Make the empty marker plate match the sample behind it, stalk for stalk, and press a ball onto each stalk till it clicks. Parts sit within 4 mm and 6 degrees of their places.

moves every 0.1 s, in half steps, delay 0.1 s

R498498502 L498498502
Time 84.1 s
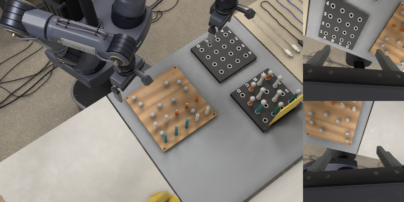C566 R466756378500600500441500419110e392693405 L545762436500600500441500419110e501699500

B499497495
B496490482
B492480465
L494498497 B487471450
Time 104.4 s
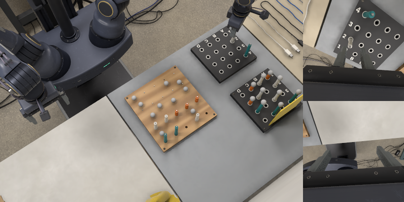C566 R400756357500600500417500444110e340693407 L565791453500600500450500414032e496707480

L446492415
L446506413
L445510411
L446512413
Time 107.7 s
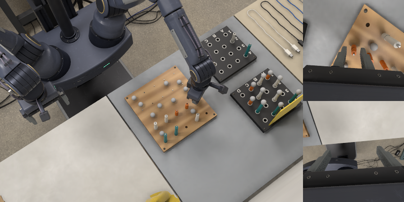C566 R400756357500600500417500444110e340693407 L526809390499600500450500414032e490713449

hold
hold
hold
hold
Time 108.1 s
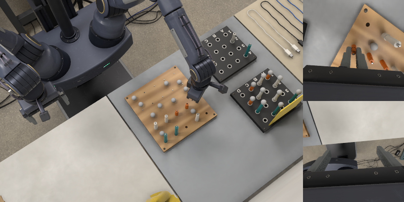C566 R400756357500600500417500444110e340693407 L526809390499600500450499414011e491713449

L500488500
L500470500
L501446506
L503426516
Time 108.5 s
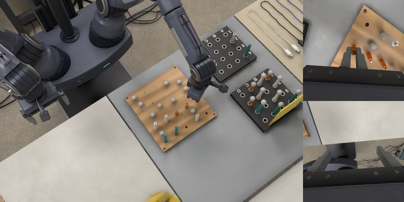C566 R400756357500600500417500444110e340693407 L526804390499600500450499414011e489711451

L515430537
L529458570
L539490593502500500500
L541504599
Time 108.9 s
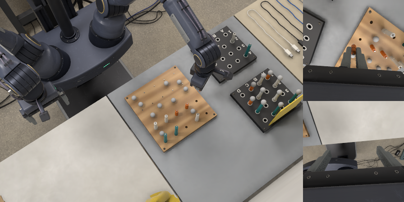C566 R400756357500600500417500444110e340693407 L532793403500600499450499414011e488706461

L544508600
L541508597
L541510597
L544510600
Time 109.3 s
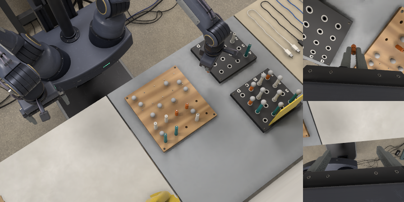C566 R400756357500600500417500444110e340693407 L540795421500600500450500414011e489704472

L542510601
L541508599
L539510597
L541510597
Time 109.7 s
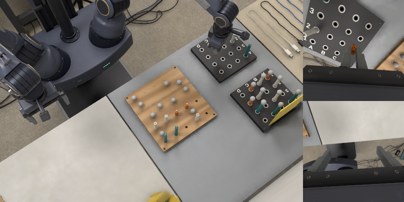C566 R400756357500600500417500444110e340693407 L551798445500600500450500414011e491703479

L541510595
L541512595
L534516579
L521520554
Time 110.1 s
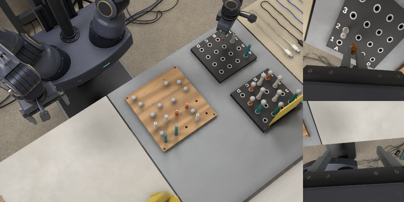C566 R400756357500600500417500444110e340693406 L559801462500600500450500414011e494706484

L511516531
L503506512
hold
hold
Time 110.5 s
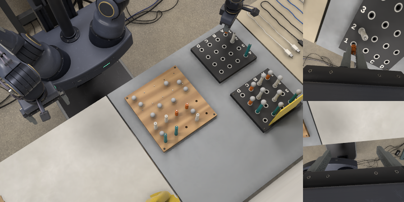C566 R400756357500600500417500444110e340693406 L562804468500600500450500414011e495707484

hold
hold
hold
L496498498
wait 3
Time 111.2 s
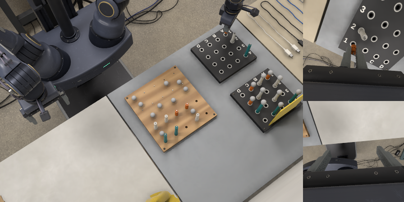C566 R400756357500600500417500444110e340693407 L562804468500600500450500414011e495707484

L498504502
L498510502
L498512502
L500512500
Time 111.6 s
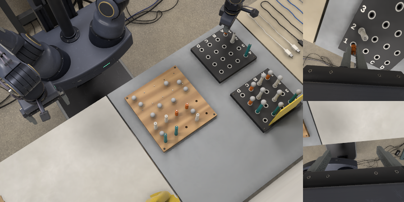C566 R400756357500600500417500444110e340693407 L562805468500600500450500414011e496707484

L498514500
L498516500
L498510500
hold
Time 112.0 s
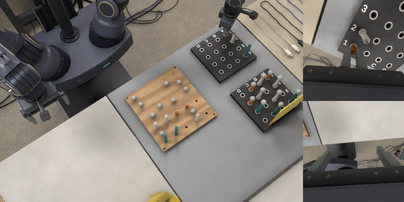C566 R400756357500600500417500444110e340693406 L562808468500600500450500414011e497708484

hold
L498502500500500500521
hold
hold
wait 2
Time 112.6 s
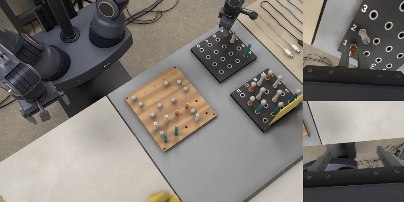C566 R400756357500600500417500444110e340693406 L562809468500600500450500414031e497708483

hold
L498486500
L498468500
L495448488
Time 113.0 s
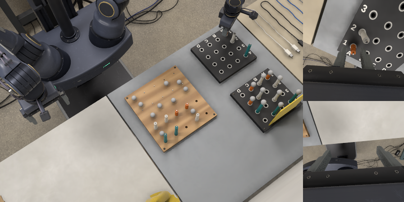C566 R400756357500600500417500444110e340693406 L562806468500600500450500414032e496707484

L487434467
L476442440
L466466417
L463486403
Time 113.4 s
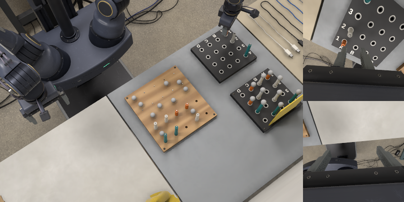C566 R400756357500600500417500444110e340693406 L557795456500600500450500414032e491704482

L462494397
L460496397
L460498399
L460496397
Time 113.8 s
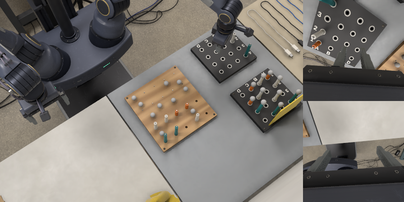C566 R400756357500600500417500444110e340693407 L548794431500600500450500414032e490704475

L462496399
L462496397
L462496399
L462496399
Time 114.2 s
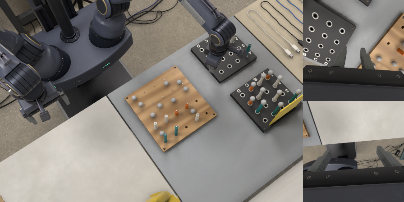C566 R400756357500600500417500444110e340693407 L541794411500600501450500414032e490706464

L463496401
L462496399
L460496397
L460498399
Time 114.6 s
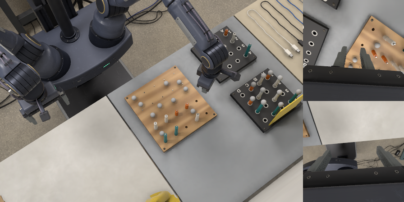C566 R400756357500600500417500444110e340693407 L531793386500600501450500414032e490711450

L463500401
L468506415498500500500
L476514442
L487514469
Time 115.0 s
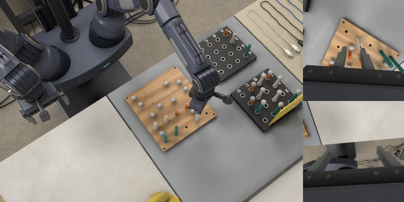C566 R400756357500600500417500444110e340693407 L525795371500600500450500414032e488719437

L495506486
hold
hold
hold
hold
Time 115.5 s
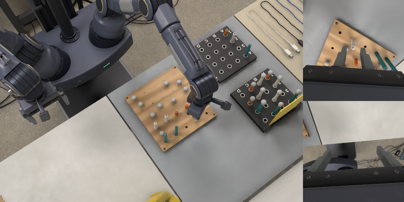C566 R400756357500600500417500444110e340693407 L525796369500600500450500414032e488720436

hold
L500500504
hold
L500498504
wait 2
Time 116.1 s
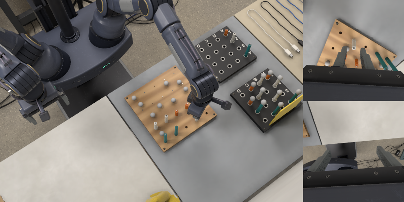C566 R400756357500600500417500444110e340693407 L525796369500600500450500414032e488720436

L500532502e512514497
L500564502
L498564502
L498542500
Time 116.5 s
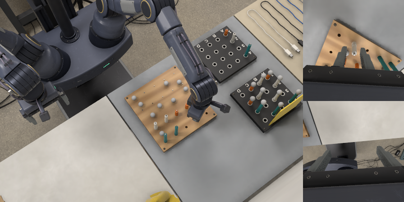C566 R400756357500600500417500444110e340693407 L525806369499600500450500414032e490723435

L498518502
L500506502
hold
L498498502500500500468
hold
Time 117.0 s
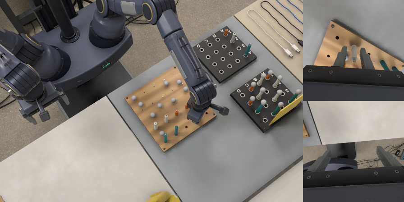C566 R400756357500600500417500444110e340693407 L525809369500600500450500414032e490724435

hold
hold
hold
hold
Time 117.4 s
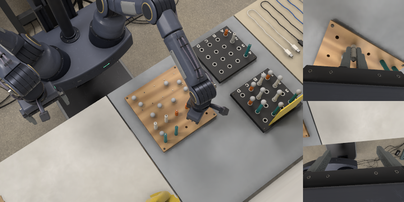C566 R400756357500600500417500444110e340693407 L525809369499600500450500414011e490724435

L500496502
L500480502
L500460502
L505434510
L510422521
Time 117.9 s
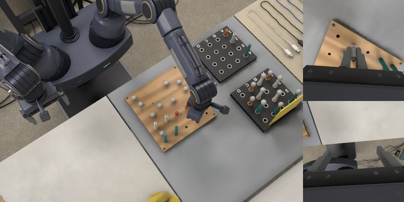C566 R400756357500600500417500444110e340693407 L525803370499600500450500414011e489721436

L525440550
L540476579
L549498594
L549506596
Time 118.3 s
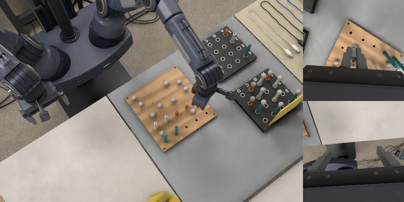C566 R400756357500600500417500444110e340693407 L532794382500600500450500414011e491714447

L547508596
L547510596
L547510594
L547510592
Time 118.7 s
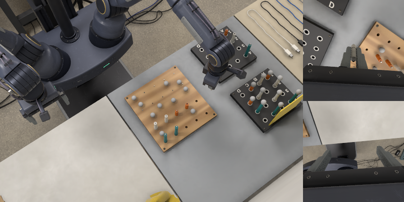C566 R400756357500600500417500444110e340693407 L543796402500600500450500414011e494711459

L547508594
L547508594
L549508596
L547510594
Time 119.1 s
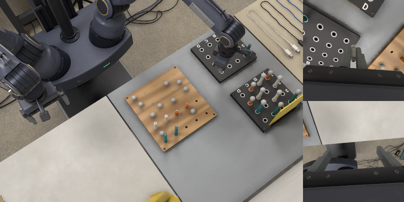C566 R400756357500600500417500444110e340693407 L555798424500600500450500414011e497710468

L547512592
L544514586
L532518563
L518520539
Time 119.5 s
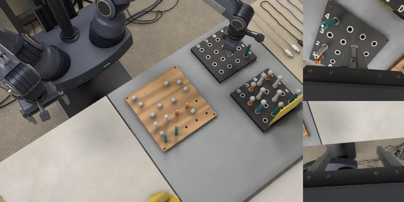C566 R400756357500600500417500444110e340693407 L564801440500600500450499414011e500712474

L508514519
hold
hold
hold
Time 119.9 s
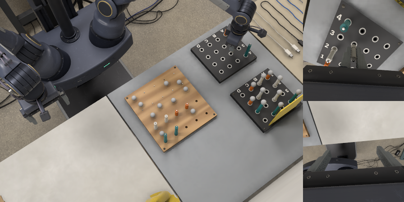C566 R400756357500600500417500444110e340693407 L566804444500600500450500414011e501713474

hold
hold
L498496498
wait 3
L496504500
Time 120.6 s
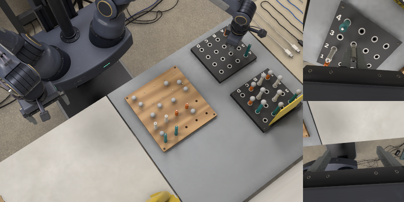C566 R400756357500600500417500444110e340693407 L565804443500600500450500414011e501713474

L496510500
L496512500
L498512502
L498514502
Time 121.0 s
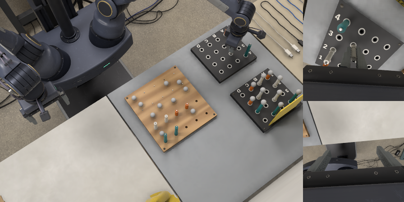C566 R400756357500600500417500444110e340693407 L565807444500600500450500414011e501713474

L498518500
hold
hold
hold
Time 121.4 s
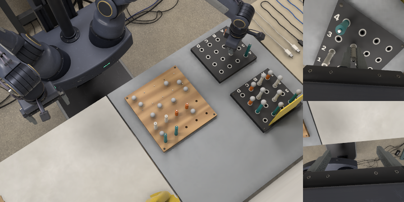C566 R400756357500600500417500444110e340693407 L565808443500600500450500414011e502714474

L498502500500500500521
hold
hold
L498500502
hold
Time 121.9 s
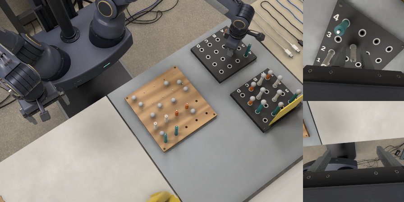C566 R400756357500600500417500444110e340694407 L565809443500600500450500414032e502714473

hold
L498486500
L498464500
L498436498
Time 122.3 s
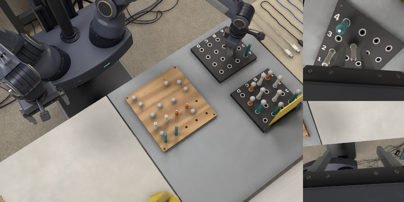C566 R400756357500600500417500444110e340693407 L565805443500600500450500414032e501713474

L496410496
L478414480
L451444448
L429476424
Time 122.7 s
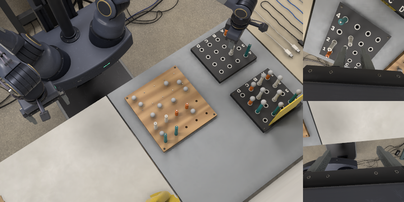C566 R400756357500600500417500444110e340693407 L560790438500600500450500414032e495707475

L424494419
L422500417
L422504417
L422504417
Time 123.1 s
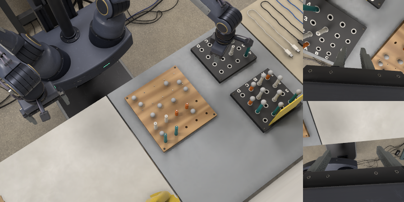C566 R400756357500600500417500444110e340693407 L543790420500600500450500414032e490704470

L422504417
L422504417
L424504419
L422504415
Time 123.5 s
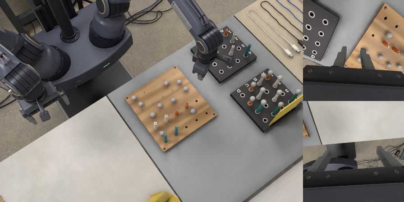C566 R400756357500600500417500444110e340693407 L527791402500600500450500414032e486704463

L424502417
L422504417
L424504421e489514451
L424504419
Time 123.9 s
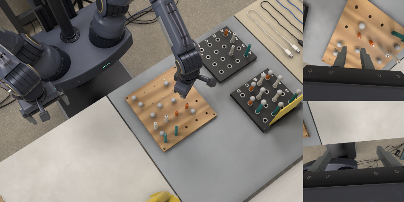C566 R400756357500600500417500444110e340693407 L510792384500600500450500414032e483706452

L424508419
L435512432
L453518452
L473516472
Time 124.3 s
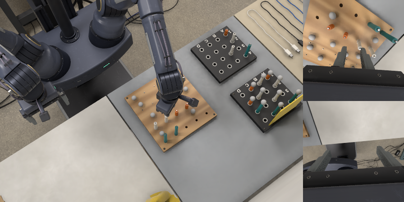C566 R400756357500600500417500444110e340693407 L496795369500600501450500414032e479710441

L489508491
hold
hold
hold
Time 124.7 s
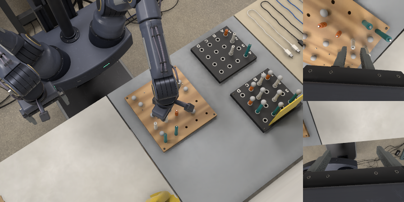C566 R400756357500600500417500444110e340693407 L495796368500600500450500414032e478710440

hold
hold
L502500504
hold
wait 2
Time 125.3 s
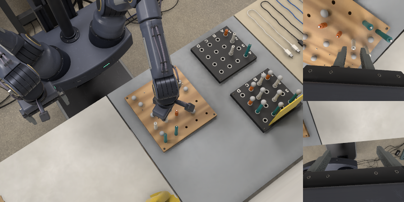C566 R400756357500600500417500444110e340693407 L495796368500600500450500414032e478710440

L498532502
L498564504
L500564504
L500542502
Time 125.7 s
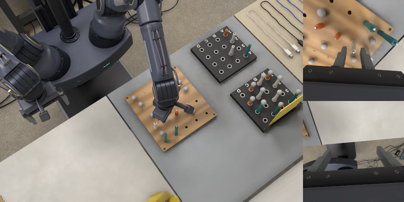C566 R400756357500600500417500444110e340693407 L495806368499600500450500413032e480713437

L498520502
hold
hold
L500498502500500500468
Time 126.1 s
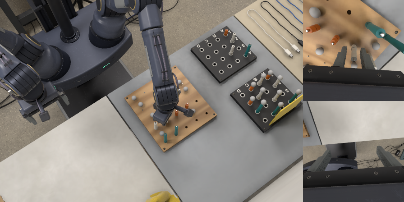C566 R400756357500600500417500444110e340693407 L495809369500600500450500413032e480714436

hold
hold
hold
hold
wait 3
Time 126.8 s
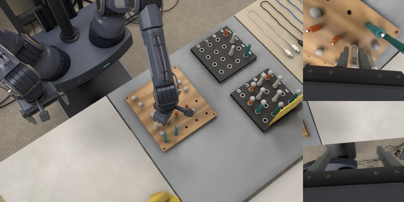C566 R400756357500600500417500444110e340693407 L495809368500600500450500413012e480714436

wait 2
L498496502
L498480502
L500458502
L505432510
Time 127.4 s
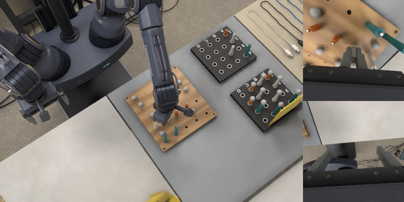C566 R400756357500600500417500444110e340693407 L495806369500600500450500413011e479712438

L512420523
L529442552
L545474578500500500500
L555498593
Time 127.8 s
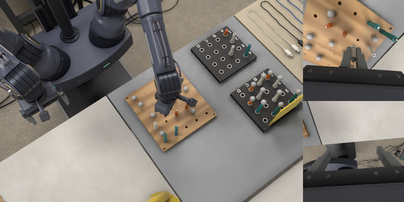C566 R400756357500600500417500444110e340693407 L501793378500600500450500414011e480706449

L555504593
L555506593
L553508591
L555508593
